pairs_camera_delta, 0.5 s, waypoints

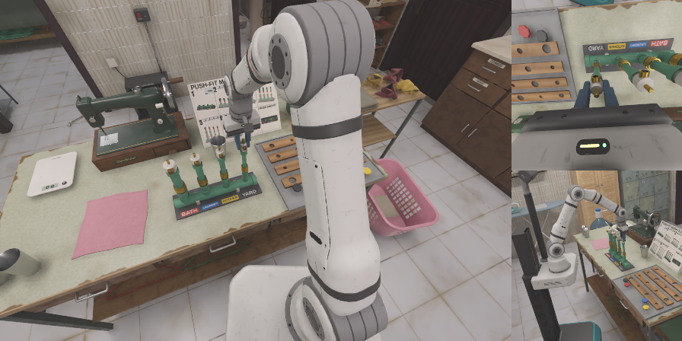R -44 -90 772, 0 62 78, -93 29 -23, 23. Camera 805, 0 -62 -78

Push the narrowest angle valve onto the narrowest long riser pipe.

position x=+0 y=+8 z=+10 grip=-10
